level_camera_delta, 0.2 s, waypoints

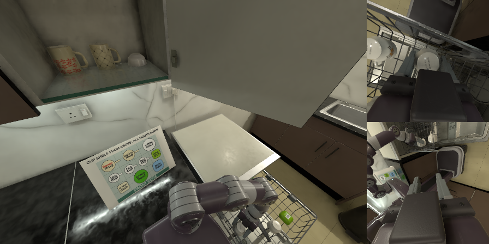R 501 609 -260, -34 71 61, 35 70 -62, 42. L 338 977 152, -36 88 -30, -64 0 77, 62. Base. Head 60 40. Camera 1615, 0 64 77, 100 0 0

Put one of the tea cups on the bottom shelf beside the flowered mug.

R500500500500500500500 L500463501500500501490 B500500500 E500500
